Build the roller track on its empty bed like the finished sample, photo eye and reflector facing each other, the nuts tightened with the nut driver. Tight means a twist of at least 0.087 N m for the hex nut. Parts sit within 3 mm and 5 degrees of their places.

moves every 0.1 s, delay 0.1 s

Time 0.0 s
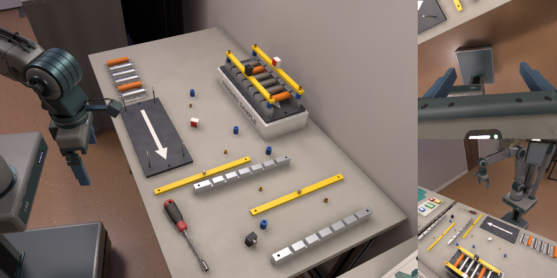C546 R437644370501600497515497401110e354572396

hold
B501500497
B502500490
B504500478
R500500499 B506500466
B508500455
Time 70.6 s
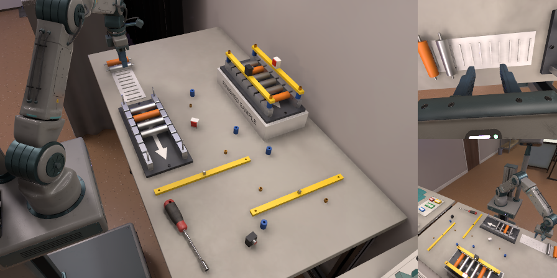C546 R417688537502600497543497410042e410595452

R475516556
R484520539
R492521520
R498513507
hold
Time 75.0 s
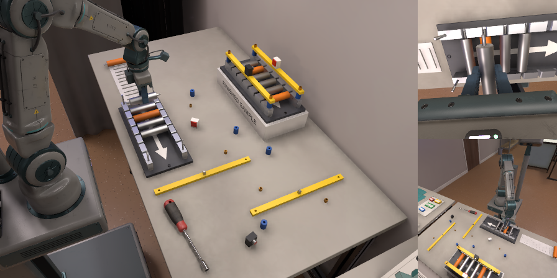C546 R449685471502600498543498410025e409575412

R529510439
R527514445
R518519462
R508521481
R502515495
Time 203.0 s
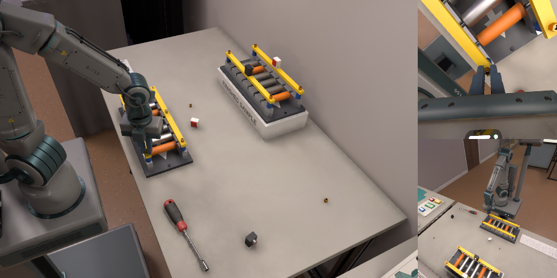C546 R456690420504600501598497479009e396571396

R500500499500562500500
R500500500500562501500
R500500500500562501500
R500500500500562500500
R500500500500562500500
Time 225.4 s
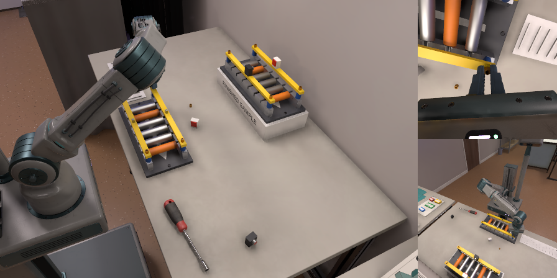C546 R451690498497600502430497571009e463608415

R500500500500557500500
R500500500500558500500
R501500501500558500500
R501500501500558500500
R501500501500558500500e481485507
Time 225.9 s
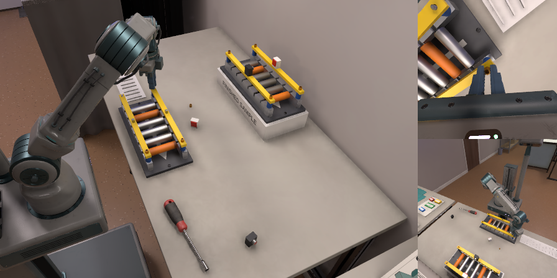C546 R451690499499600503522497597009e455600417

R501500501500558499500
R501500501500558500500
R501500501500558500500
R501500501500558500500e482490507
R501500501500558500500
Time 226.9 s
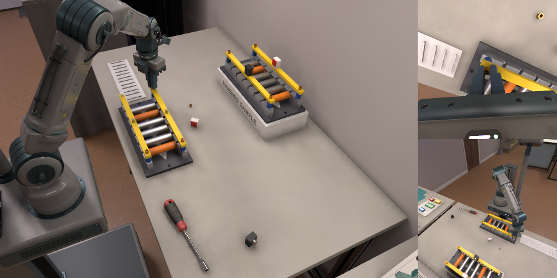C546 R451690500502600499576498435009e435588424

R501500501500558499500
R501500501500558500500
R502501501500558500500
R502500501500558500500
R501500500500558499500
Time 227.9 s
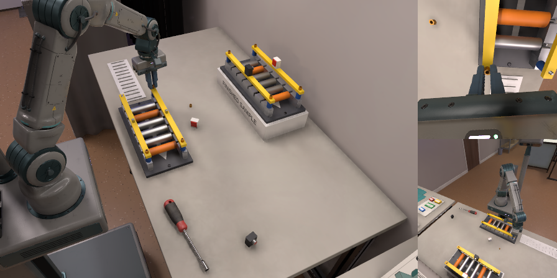C546 R452690499498600498417497444009e421585430

hold
R501500500500476500514
R501500500500451500510e513502494
R501500500500438499500
R500501500500438500500
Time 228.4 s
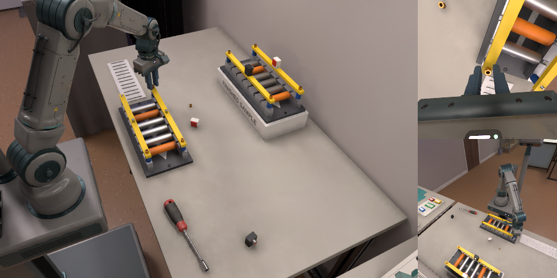C546 R452690499499600497447497415019e423585429

R499501500500438500500
R501500500500438500500
R500500500500438500500e517505492
R499500500500438500500
R500500500500439500500
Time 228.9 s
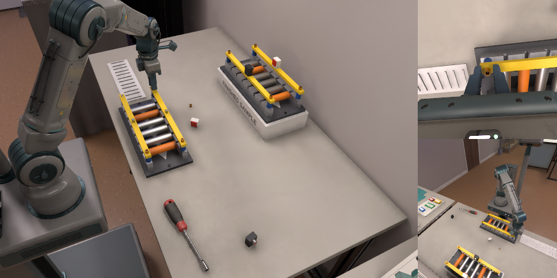C546 R452690500502600498551497414019e431587426

R500499500500439500500
R500500500500439500500
R501500500500438500500e521509492
R500500500500438500500
R500500500500439500500
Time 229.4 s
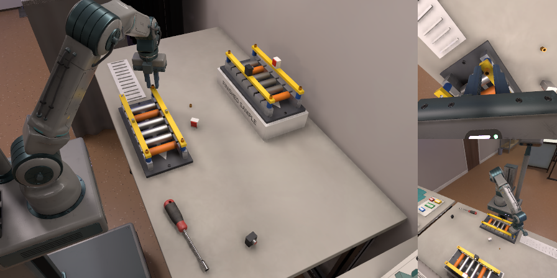C546 R451690500503600501600497505019e440590422

R500500500500439500500
R500500499500439500500e522515492
R501500499500438500500
R500500500500438500500
R499500501500438500500
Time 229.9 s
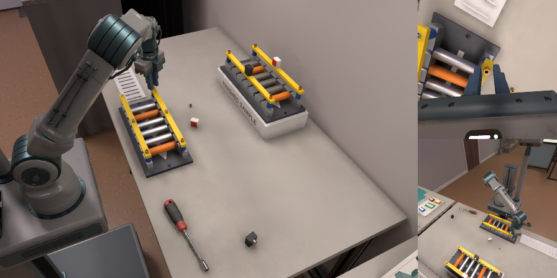C546 R451690499500600503542497591019e451597418

R499500500500439500500e522519494
R500500500501439500500
R501500499501439500500
R500501500500438500500
R500501500500442500481e519522498
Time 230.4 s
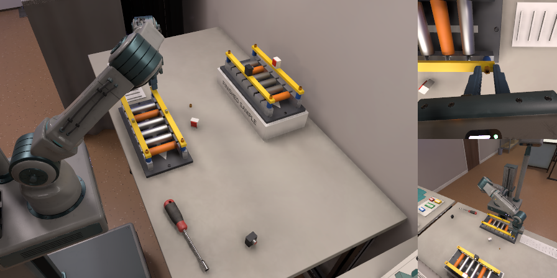C546 R451690499497600502440497580019e461606415

R500501500500462500500
R500500499500487500500
R500500499500520500500
R500500499500547500500
R500500499499560500500e482480503
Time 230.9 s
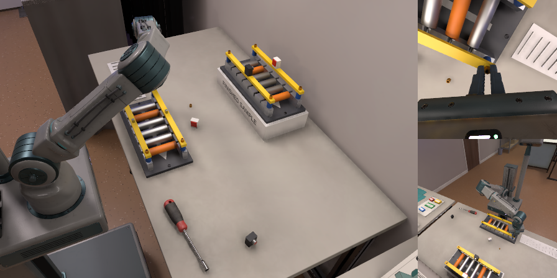C546 R451690499497600502421496562009e465611415

R499500499499563500500
R499500499500562500500
R499500500500562500500
R499500500500562500500e479483507
R499500501500562500500
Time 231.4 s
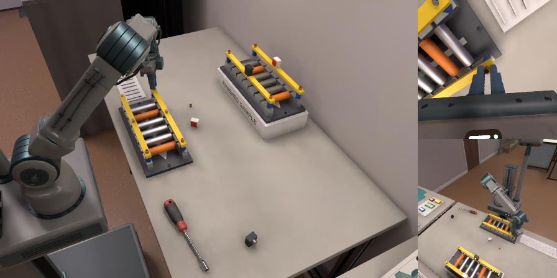C546 R451690499500600504519497598009e455600416

R499500501500562500500
R499500502500562500500
R499501502500562500500
R499501503500561500500e482490508
R500501503500561500500
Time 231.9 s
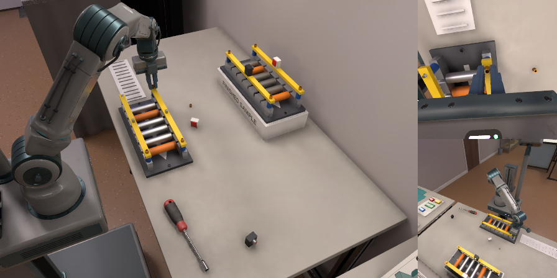C546 R451690499503600501596497528009e444592420

R500501503501562500500
R501501503501562500500
R501501503501562500500
R502501503501562499500
R503501503500562499500e486495507
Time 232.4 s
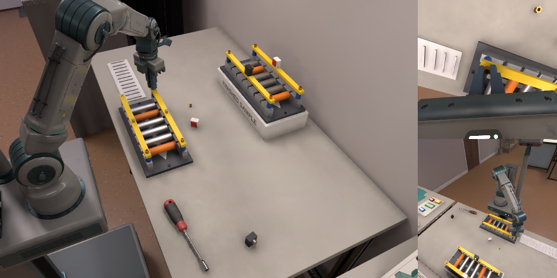C546 R451690500502600498570497428009e434588424

R503501502500562499500
R503501502501562499500
R503500502501562499500
R503500501500562499500
R503500501500562499500
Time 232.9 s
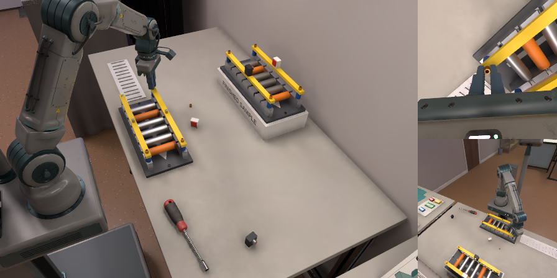C546 R451690500499600497469497405009e426586428

R503500500500558499500
R503500500500538499500
hold
hold
hold
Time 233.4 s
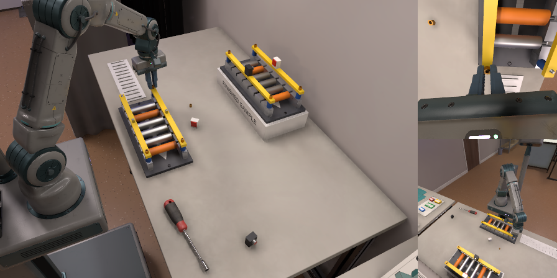C546 R452690499498600497417496445009e421585431

R500500500500500500500
hold
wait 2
R502500499500475500514
R501500499500451500510
R501500500500439500500
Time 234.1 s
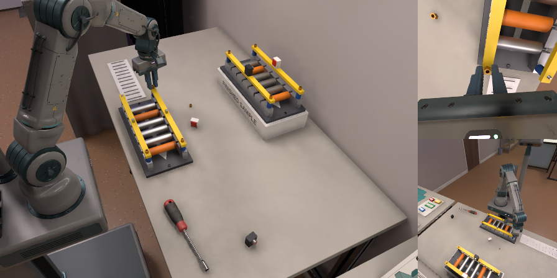C546 R452690499498600497430497428024e422585430

R500500500500438500500
R500500500501438500500
R501500500500438500500
R500500500500439500500e517505492
R500500501500439500500
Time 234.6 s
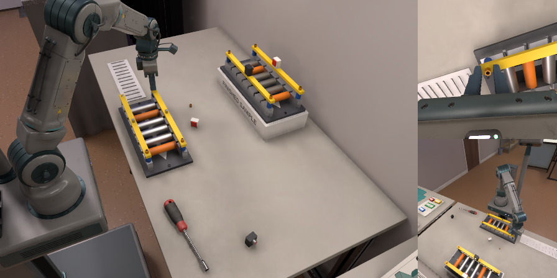C546 R452690500502600497531497405019e428586427

R501500499500439500500
R501499500500438500500
R500500500500438500500
R500501500500439500500e520508492
R500501499500439500500
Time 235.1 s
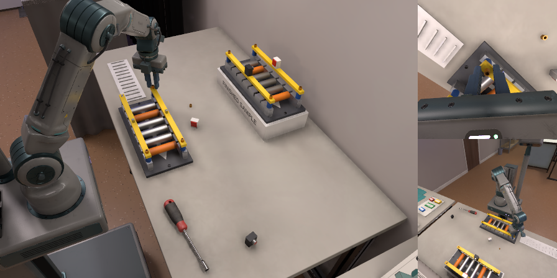C546 R451690500503600500599497483019e436589423

R500500499500438500500
R500500499500438500500
R500500500500439500500
R500501500500439500500e523515492
R500500500500438500500
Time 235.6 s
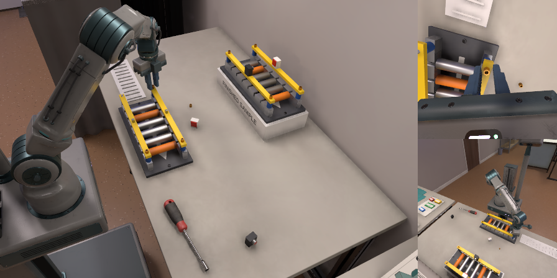C546 R451691499501600503561497579019e447594420

R500500499500438500500
R500500500500439500500
R500500500500439500500e523520494
R500500500500438500500
R500501500500438500500
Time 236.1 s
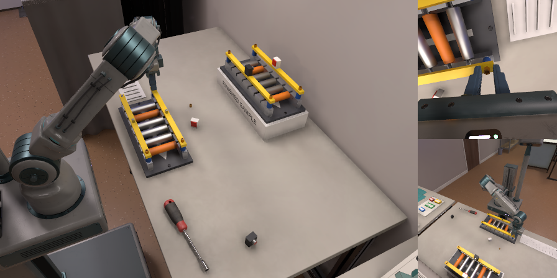C546 R451690499498600502458497591019e458602416

R500501500500442500481
R500500500500462500500
R500500499500487500500
R500500499500521500500e496495499
R500500499500546500500
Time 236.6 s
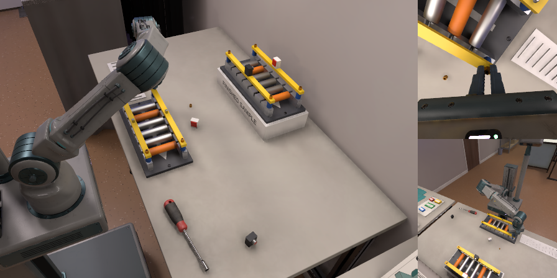C546 R451691499497600501412497548009e465610415

R500500499500560500500
R500500500500562500500
R500500500500563500500
R500500500500562500500e479482506
R500500501500562500500
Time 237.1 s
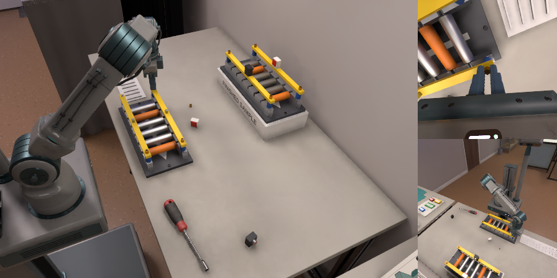C546 R451691499499600503497497600009e456601417

R500500501500562500500
R500500501500562500500
R499500501500561500500e480488507
R499500502500561500500
R500500502500562500500
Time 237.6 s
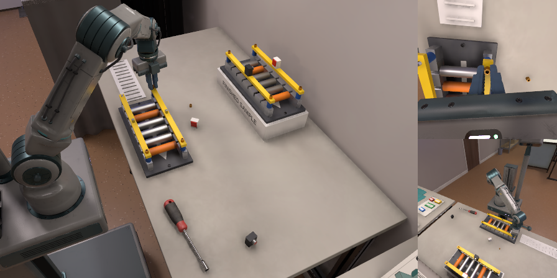C546 R451691499502600502587497549009e445593420

R500500502500562500500
R501499502500562500500
R501499502500562500500
R501500502500562499500e485494507
R502500502500562499500
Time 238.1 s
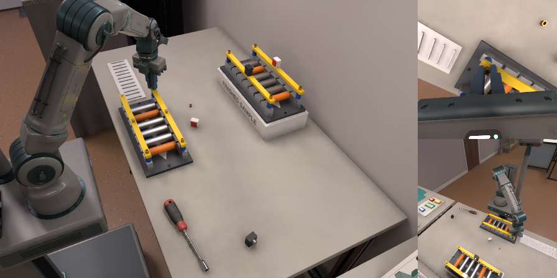C546 R451691500502600499583497445009e435588424

R502500502501562500500
R502500501501562499500
R502500501500562499500
R502499501500562499500
R502499501500561500500
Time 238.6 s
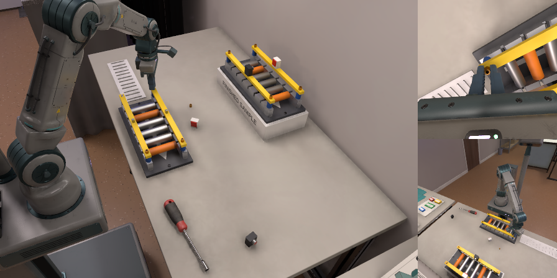C546 R451691500500600497490497401009e427586428

R502499500500561500500
R502500500500558499500
R502499500500538499500
Re500500500
R502499499500503500500
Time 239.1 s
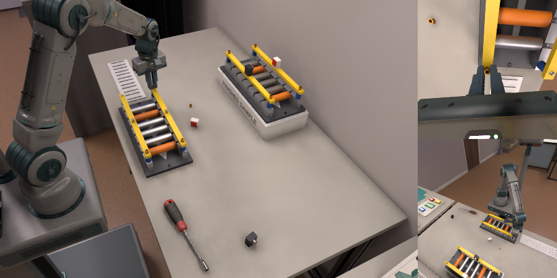C546 R452691499498600498417497444009e421585431

hold
hold
R500500500500500500500
hold
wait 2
R501500499500475499515
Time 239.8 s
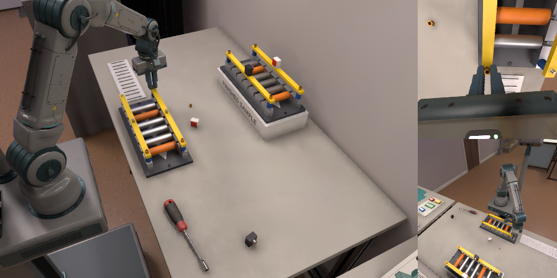C546 R452691499497600498416497446009e421585431

R502500499500450499510
R502500499500438500500
R501500500500438500500
R500500501500439500500
R499500500500439500500
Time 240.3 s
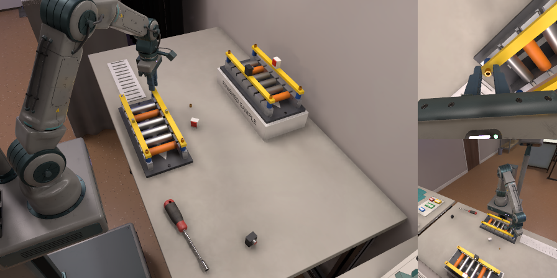C546 R452691500501600497488497401019e426585428

R500500500500438500500e517505492
R500500499500438500500
R500500499500438500500
R499500500500439500500
R499500500500439500500
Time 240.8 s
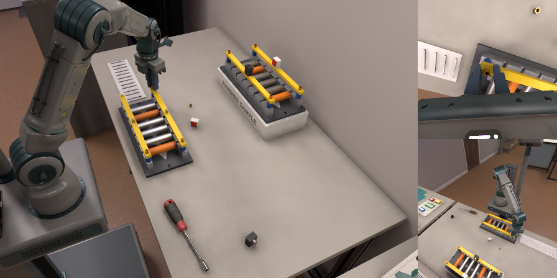C546 R451691500503600499582497444019e433588425

R500500500500438500500e520508492
R500500500500438500500
R501500500500439500500
R500500500500439500500
R500500500500438500500e522513492
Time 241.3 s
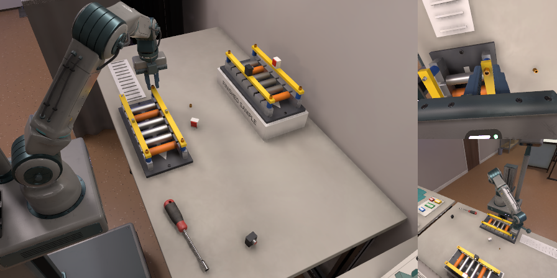C546 R451691500502600502589497546019e443592421

R500500500500438500500
R500500500500439500500
R500500500500439500500e522517492
R500501499500438500500
R501501500501438500500
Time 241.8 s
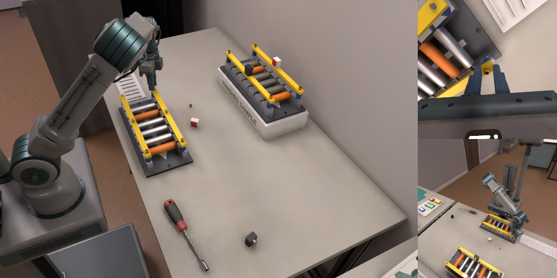C546 R451691499499600503500497600019e454599418

R499500500501439500500
R499500500500439500500e521522495
R500500499500442500481
R501500500500461500500
R500499500500487500500
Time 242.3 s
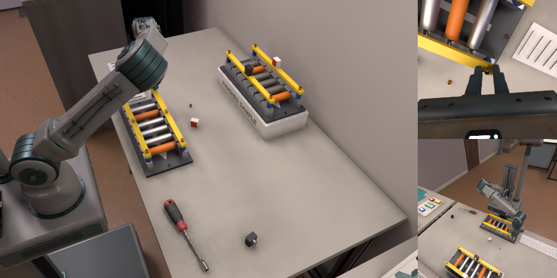C546 R451691499497600501414496550010e464609415

R500500499500521500500
R500500499500547500500
R500500499500560500500e482480504
R500500500500562500500
R500500500500562500500
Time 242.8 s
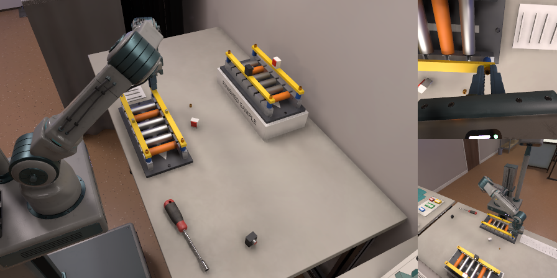C546 R451691499498600503455497589009e460605415

R500500500500562500500
R500500500500562500500e479484506
R500500500500562500500
R500500500500562500500
R500500501500562500500
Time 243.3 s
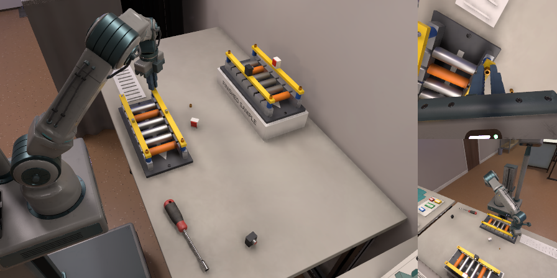C546 R451691499501600503559497581009e450596418

R500500501500561500500
R501500501500561500500
R501500501500562500500e484492508
R501500501500562500500
R501500501500562500500
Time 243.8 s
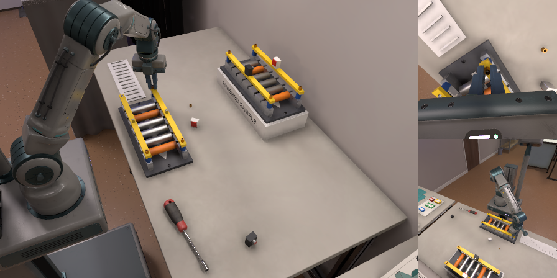C546 R451691500503600500599497485009e439590422

R502500502500561500500
R502500502500561500500
R502500501500562500500
R501500501500562499500
R501500501500562499500
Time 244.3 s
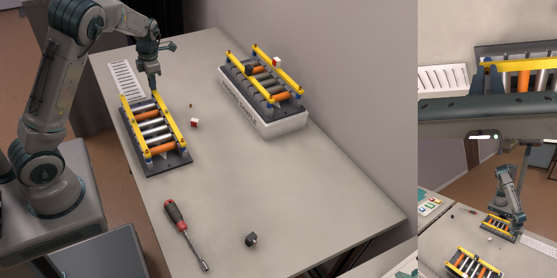C546 R451691500501600497533497406009e430587426

R501500501500562499500e488497506
R501500501500562500500
R501500501500562500500
R501500501500557499500
R501500500500537499500
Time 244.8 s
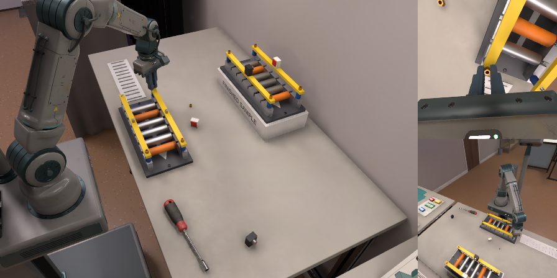C546 R452691499498600497431497427009e423585430

R501500500500515500500
hold
hold
R501500500500475500515
R501500500500451499510
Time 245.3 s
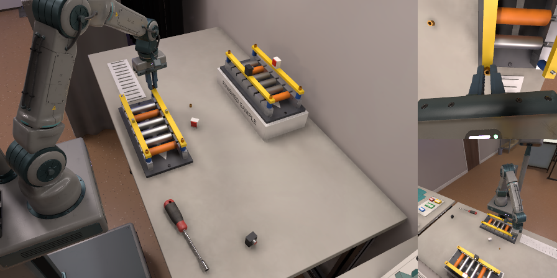C546 R452691499497600498418497443009e421585431

R501500499500438500500
R500501499500438500500
R500500500500438500500e517504492
R500500500500438500500
R500500500500438500500
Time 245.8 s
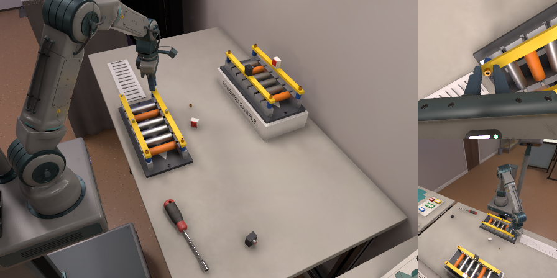C546 R452691500501600497510497401019e427586428

R500500500500439500500
R500500500500439500500
R501500500500438500500
R501500500500438500500e520508492
R500500500500439500500
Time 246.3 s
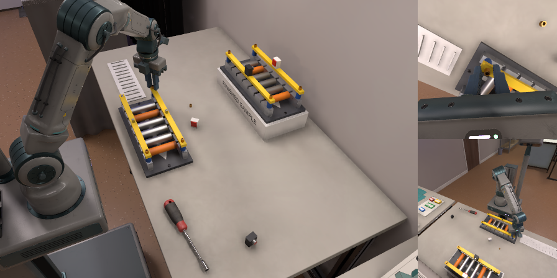C546 R451691500503600500593497463019e435588424

R500500499500439500500
R500500500500438500500
R500501500500438500500e522512492
R500500500500439500500
R500500499500439500500
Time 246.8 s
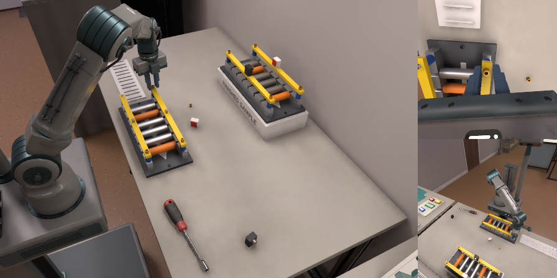C546 R451691500502600503576497565019e445593420

R500500500500438500500
R500500500500438500500e523518492
R500500500500439500500
R500500500501439500500
R500500500500439500500
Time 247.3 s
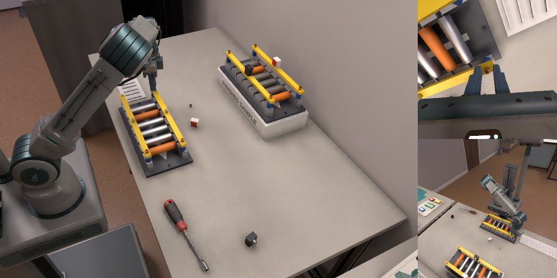C546 R451691499498600503478497598019e456601417

R500500500500438500500e521522495
R500500500500442500481
R500500500500462500500
R500500500500487500500
R500500499500519500500
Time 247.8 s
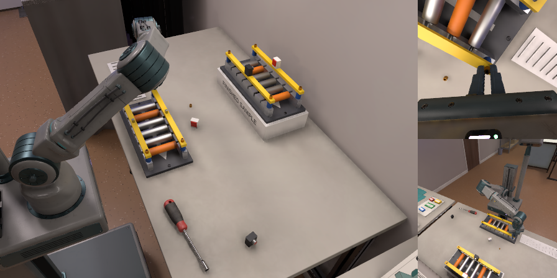C546 R452691499497600501411497546010e465610415

R500500499500545500500
R500501500500558500500e483481504
R500501500500560500500
R499501500500560500500
R499501500500560500500
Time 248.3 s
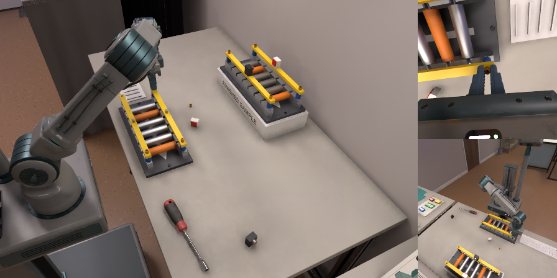C546 R451691499498600503472496596009e459604416

R499501500500560500500e480484507
R499501501500560500500
R499501501500560500500
R499501502500559500500
R499501502500559500500
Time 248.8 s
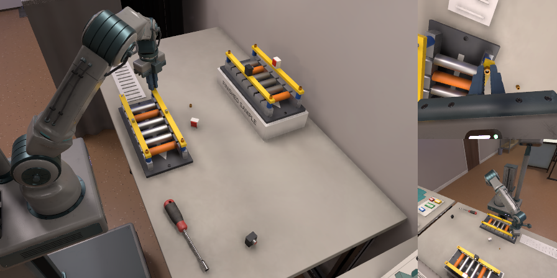C546 R451691499502600503570497571009e448595419

R500501502500559500500
R501501502500560500500e484492507
R501501503501560500500
R501501503501560500500
R501501503501560500500
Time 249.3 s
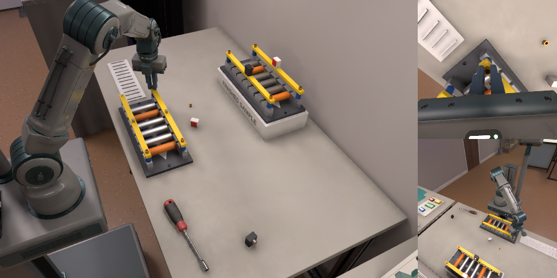C546 R451691499503600500597497474009e438589423

R502501503500560500500
R502501502500560499500
R502501502500559499500
R502501502501559499500e488497506
R502501502501560499500
